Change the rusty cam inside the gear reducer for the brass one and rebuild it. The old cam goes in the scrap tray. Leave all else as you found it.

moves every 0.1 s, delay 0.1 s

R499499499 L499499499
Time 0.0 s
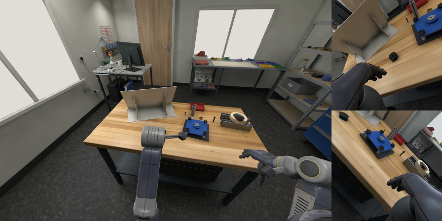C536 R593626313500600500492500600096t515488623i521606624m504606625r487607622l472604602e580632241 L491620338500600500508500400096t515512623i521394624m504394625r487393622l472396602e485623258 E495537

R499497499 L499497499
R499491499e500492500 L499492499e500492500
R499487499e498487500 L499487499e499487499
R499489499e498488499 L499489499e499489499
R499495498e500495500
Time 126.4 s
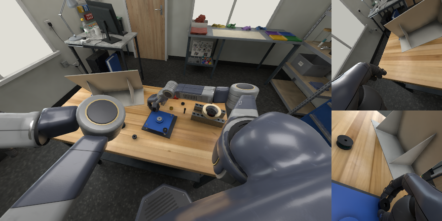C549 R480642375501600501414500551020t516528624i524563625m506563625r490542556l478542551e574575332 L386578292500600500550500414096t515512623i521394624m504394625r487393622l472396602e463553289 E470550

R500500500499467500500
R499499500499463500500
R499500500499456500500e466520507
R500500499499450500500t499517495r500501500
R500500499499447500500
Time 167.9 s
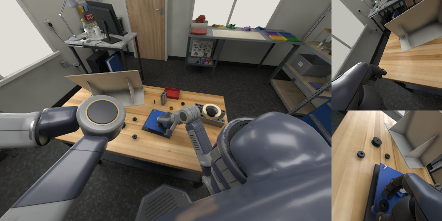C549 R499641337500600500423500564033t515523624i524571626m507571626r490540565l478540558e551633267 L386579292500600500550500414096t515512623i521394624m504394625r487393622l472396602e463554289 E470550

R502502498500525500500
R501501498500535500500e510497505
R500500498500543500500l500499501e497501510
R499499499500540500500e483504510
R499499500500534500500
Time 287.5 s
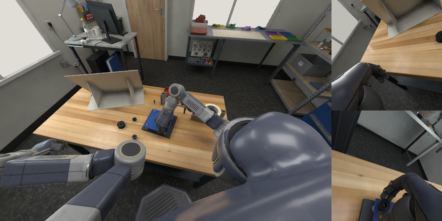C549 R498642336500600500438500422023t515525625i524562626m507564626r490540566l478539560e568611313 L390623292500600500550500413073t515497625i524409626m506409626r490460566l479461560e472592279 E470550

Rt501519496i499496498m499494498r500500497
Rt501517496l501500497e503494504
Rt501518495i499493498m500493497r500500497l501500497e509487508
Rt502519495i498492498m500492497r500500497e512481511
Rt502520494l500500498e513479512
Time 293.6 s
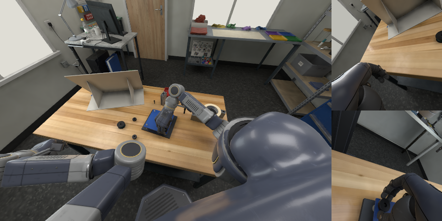C549 R499642336500600500438500422024t515525625i524564625m507565626r490540566l479539560e567612312 L390623292500600500550500413073t515497625i524409626m506409626r490460566l479461560e472592278 E470550

Rt500503500i500499500m500497499
Rt501510498i499498499m499495498r500500499l500500499
Rt501515496i499495498m499492497r500500497l501500497
Rt501513497
R500499499500503500500t501513497i499494498m500492497r500500497l501501497e503498500
R500499499501521500500r500500497l501501497e515501488
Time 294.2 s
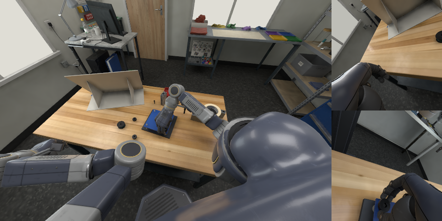C549 R498642336500600500438500422021t515527624i524562625m506563626r490540563l479539557e567612312 L390623292500600500550500413073t515497625i524409626m506409626r490460566l479461560e472592278 E470550

R500499499501540500500i499494498m500491497
R500499499500552500500t501514497i499493498r500500497l500500498
R500500499500557500500t501516496i498492498m499490496l500500498e499530443
R500500499500558500500t502517495m499489495r499501497l500500498
R500500499500557500500i498492497l500501498
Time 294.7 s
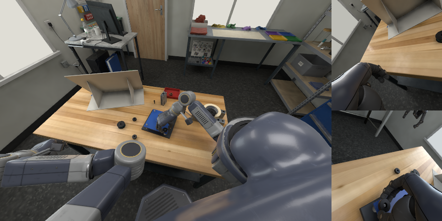C549 R498643336500600500401500484021t514527624i524562625m506563626r491540559l479540554e572621293 L390623292500600500550500413073t515497625i524409626m506409626r490460566l479461560e472592279 E470550

R500500500500549500500
R500499500500540499500r500501499l500501499e464515459
R501499500500536499500e489504477
R501499500501537500500e512497493
R501499499501539500500m500490496r500501499l500501499e510498500
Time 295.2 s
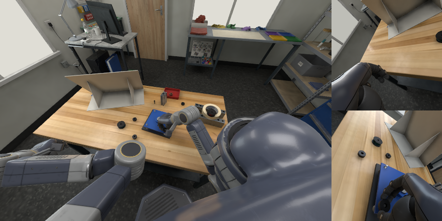C549 R498643337500600499425500566021t514527624i523561625m506563625r490541557l478541551e558631268 L390623293501600500550500413073t515497625i524409626m506409626r490460566l479461560e472592279 E470550

R501499499500541500500e498501506
R501498499500541500500e487503510
R501498499500541500500e467507501
R500498500501540500500
R501498499501535500500e424505461
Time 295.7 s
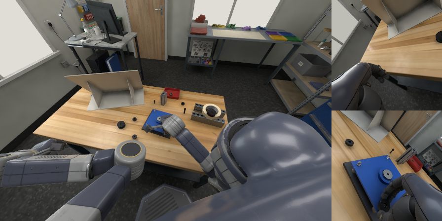C549 R498642337499600500491500600021t515526624i523562625m506563626r490542556l478542551e555632270 L390623292500600500550500413073t515497625i524409626m506409626r490460566l479461560e472592278 E470550

R502499498500530499500
R502500497499527499500
R501500498499526500500e452487484
R501500498500535500500
R502500498500548500500e436475498
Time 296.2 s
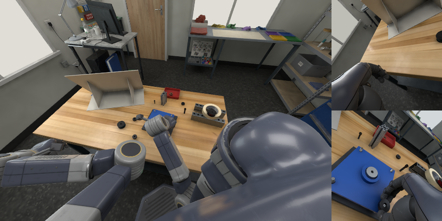C549 R499642337500600500547500588020t515527624i524561625m506563626r490542556l478542551e521630253 L390623292501600500550500413073t515497625i524409626m506409626r490460566l479461560e472592279 E470550

R501499498500540500500
R500499498500519499500
hold
hold
Rt500516496i499492498r500501500
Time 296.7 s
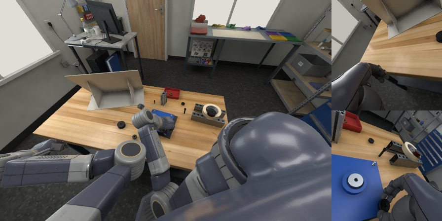C549 R499642336501600501585499553020t515527624i524562625m506563626r490542556l478542551e502622253 L390623292500600500550500413073t515497625i524409626m506409626r490460566l479461560e472592278 E470550

R500499499499499501500t500508498i499496499m500495498
R500499499499496501500t500499500i499500500m500501500r500499500e496497497
R500500499499487500500t500498500i500502500m500501500r500499500e500497489
R500500498499477500500t500497500i500503500m500503500e509500484
R501501498499463500500t500496500i500503500m500503500
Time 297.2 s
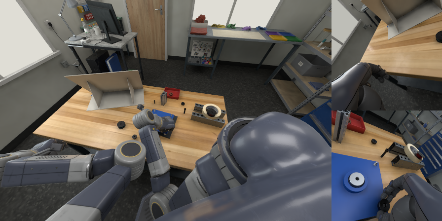C549 R499642337500600500580500560024t516525624i524564625m506565626r490542556l478542551e502621251 L390623292501600500550500413073t515497625i524409626m506409626r490460566l479461560e472592278 E470550

R501501499500452500500i500505500m500507499r500499502l500499502
R500500500500449501500t499499500i500505499m500505499r500499506l500499503
R500499500500450501500i500504500l501498506
R500498500500450500500i500502500m499500500l500499503e533508505
R499498500500448500500m500499500r500500502
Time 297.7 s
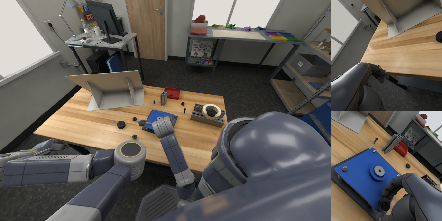C549 R499643337500600499508501600034t515522624i524571625m506571625r490541561l478540554e527630250 L390623292501600500550500413073t515497625i524409626m506409626r490460566l479461560e472592279 E470550

R499500499500447501500i500499500r500500502l500500502
R500500499500446501500
R500500499500446500500r500500502
R501500498500446500500r500500502l500500502
R502501497499446500500e549494558
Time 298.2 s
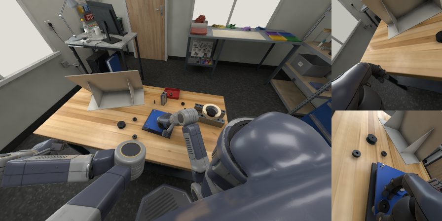C549 R498642337501600501420500560033t515522624i524570625m506571625r490541564l478540557e540633263 L390623293501600500550500413073t515497625i524409626m506409626r490460566l479461560e472592279 E470550

R502501497499446500500r500500501
R502502498498446500500l501499501
R501501498498446500500
R501501498499447500500e525465562
R501501498499448500500e526453564
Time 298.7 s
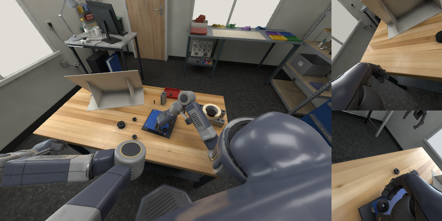C549 R498642336500600501407500463033t515522624i524570625m506571625r490540566l479539560e560625295 L390623292500600500550500413073t515497625i524409626m506409626r490460566l479461560e472592279 E470550

R503500499499465499500e516462544
hold
hold
R501500498500500500500
hold
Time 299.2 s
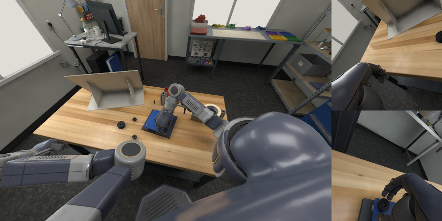C549 R498642336500600500438500422033t515522624i524570625m506571625r490540566l479539560e568612312 L390623292500600500550500413073t515497625i524409626m506409626r490460566l479461560e472592278 E470550

R500500499t500505500i500496500m500495500
hold
Ri500496500m500495500
Rt500499500i500495500m500495500
Rm500495500
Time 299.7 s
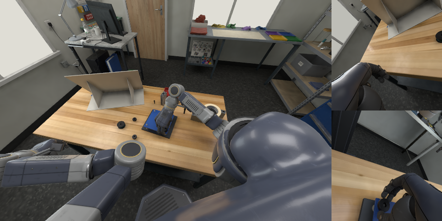C549 R498642336500600500438500422025t515526624i524567625m506566625r490540566l479539560e568612312 L390623292500600500550500413073t515497625i524409626m506409626r490460566l479461560e472592278 E470550

Ri500495500m499500500
Rt500502500i500499500m500499500
Rt501507499i499498499m500497499r500500499l500500499
Rt501509498i499497498m500495498r500500497l500500497
Rl501500497
R500500499500508500500t500508498i499495499m500495498r500500497e507498498
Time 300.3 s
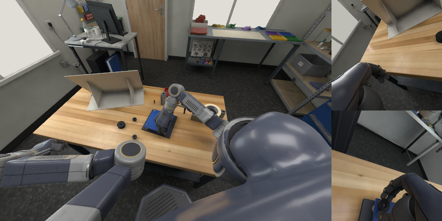C549 R498642336500600500438500422022t515526624i524563625m506563626r491540565l479539558e568612312 L390623292500600500550500413073t515497625i524409626m506409626r490460566l479461560e472592278 E470550

R500500499500526500500r499500497l501501497e517503484
R500499499500541500500
R500500499500550500500t501509499r500500497l500500498
R500500499500553500500t502510498i499495499m500494498r500501497l500500498
R500500499501554500500t503511498i499494499m499493498l500500498e487529443
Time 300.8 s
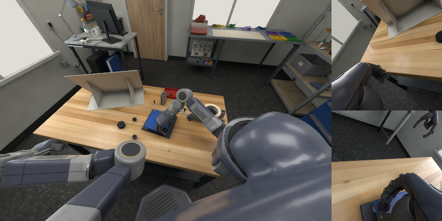C549 R498643336500600500406500466022t513527624i524563625m506563625r490540560l479540554e573618299 L390623292500600500550500413073t515497625i524409626m506409626r490460566l479461560e472592279 E470550

R499500499500552500500i499494498r500501498l500501498
R500500499500545500500r500501498
R500500499500539499500l500501499e463516458
R500499500500539499500e484506473
R501499500500542499500r499501499l500501499e508498490
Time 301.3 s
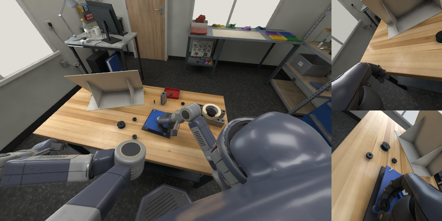C549 R498642337500600500415500553021t514527624i524563625m506563626r490542557l479541552e559631271 L390623292500600500550500413073t515497625i524409626m506409626r490460566l479461560e472592279 E470550

R501500499500544500500e509498500
R501500499500547500500e496501507
R501499499500548500500t503510498i499496499m500495498e476506506
R500499499501542500500t503511498i499495499r500501500e460509496
R500499499501533500500t504512497m500495498
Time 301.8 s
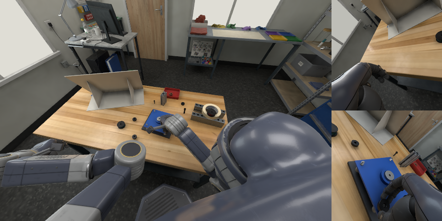C549 R498642337499600500483500599021t513526624i524562625m506562625r490542556l478542551e557631270 L390623292500600500550500413073t515497625i524409626m506409626r490460566l479461560e472592279 E470550

R500500498500528499500t506512497e430502461
R501501498499528499500t506513497
R501502497499533499500
R501502498499541499500e432480482
R501501499499543500500e430472488
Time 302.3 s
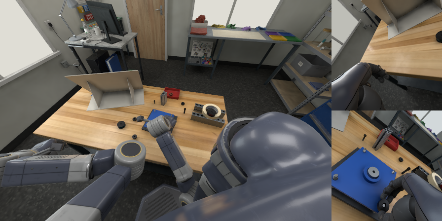C549 R499642337499600501542500591021t513527624i524562625m506563626r490543556l478542551e523631254 L390623293500600500550500413073t515497625i524409626m506409626r490460566l479461560e472592279 E470550

R500501499500540500500
R500500499500527499500
R501500499500511499500
Rt503509498m500493497
Rt503510497
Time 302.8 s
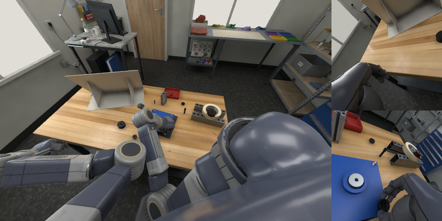C549 R499642337500600501584499554021t515527624i524562625m506564626r490543556l478542551e500620252 L390623292501600500550500413073t515497625i524409626m506409626r490460566l479461560e472592278 E470550

Rm500492497
Rt502511497m500493497 Le499505498
Le497512494
hold
hold
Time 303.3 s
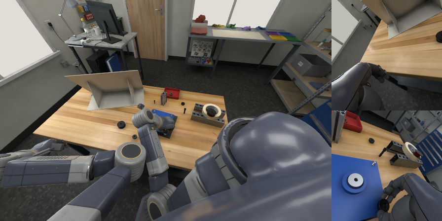C549 R499642337500600501584499554021t516527624i524562625m506563625r490543556l478542551e500620252 L390623292500600500550500413073t515497625i524409626m506409626r490460566l479461560e472594277 E470550

hold
Rt501506499i500497499m500497499 L494499493
R500499499t500501500i500499500m500500501e492495498 L486499486
Rt500499500i500502500m500502500e489492496 L479500479
R499498498t500497500i500503500m500503500 L473500473
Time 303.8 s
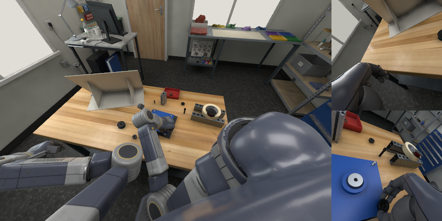C549 R499642337500600500584500554022t515526624i524563626m506563626r490543556l478542551e498619251 L387623290500600500550500413073t515497625i524409626m506409626r490460566l479461560e467595278 E470550

R499489498t500496500i500504500m500504499e486488497 L466499467
R500479499500499501500t500492500i499510500m500509500r500499502l500499501e477481495 L461499462
R501471499500493500500t500489500i499514500m500514500r500500504l501497503e477478493 L458499459
R501468499500485500500t500493500m500511500r500499504l501498505e485483493 L458499459
R501467499500481500500i500505500e492490496 L462499463
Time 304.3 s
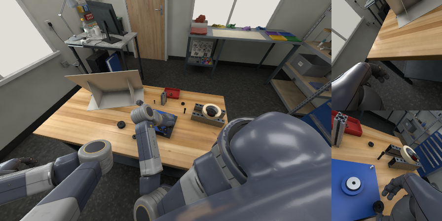C549 R499634336500600500582500558041t515518624i524574626m506574626r490543558l478540552e490611248 L368623272501600500550500413073t515497625i524409626m506409626r490460566l479461560e440595281 E470550

R502468500501481500500t500499500r500497504l500500502 L468498468
R502473500500481500500r500498505l500500502 L475498475500499501500
R502480500500482500500 L482498481
R502489500500489500500l501500502 L491499489
Rr500500501
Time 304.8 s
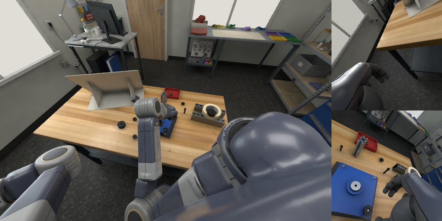C549 R499619337500600500556500583051t515514624i524579626m506580625r490540565l478539557e487607248 L351623256501600500550500413073t515497625i524409626m506409626r490460566l479461560e418594275 E470550

Rr500500501l500500502
Rl500500502
hold
hold
hold
R502500500 L502499500
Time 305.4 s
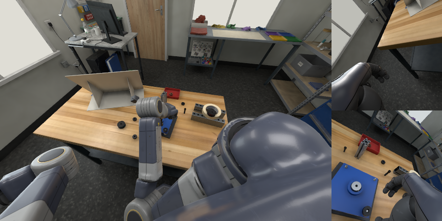C549 R499618337500600500554500584051t515514624i524579626m506580625r490540566l478539560e486607248 L351623255500600500550500414073t515497625i524409626m506409626r490460566l479461560e417594274 E470550

hold
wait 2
Re503504503
Re507510507
R502499500e509514511
R500501497500494500500t500501500i500499500m500499500e512514505
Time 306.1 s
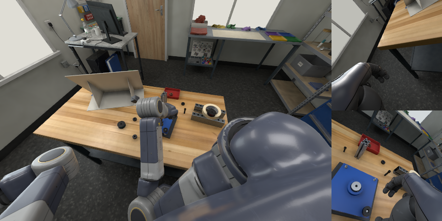C549 R499618337500600500554500584051t515514624i524579626m506580625r490540566l478539560e488609249 L351623255500600500550500414073t515497625i524409626m506409626r490460566l479461560e417594274 E470550

R495508488500477500500t500506500i500497500m500497500r500500499l501500499e527521493
R491514478500462500500t500501500i500499500m500499500r501500500l501500500e545529484
R488518470500456500500t500505499i500497499m500497499r500500499l500500499e560531484
R486520468500458500500t500499500i500499500m500499500r500500501l500500501
R487518471500466501500
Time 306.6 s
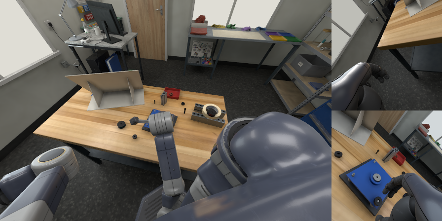C549 R494625327501600500500500600044t515518624i523576625m506577625r490540566l479539559e508623245 L351623255500600500550500414073t515497625i524409626m506409626r490460566l479461560e417594274 E470550

R488515475499473501500t500499500
R488514477499475500500
R488516474499472500500
R487518470500466500500r500500499e524491474
R487519470500461500500e526495486
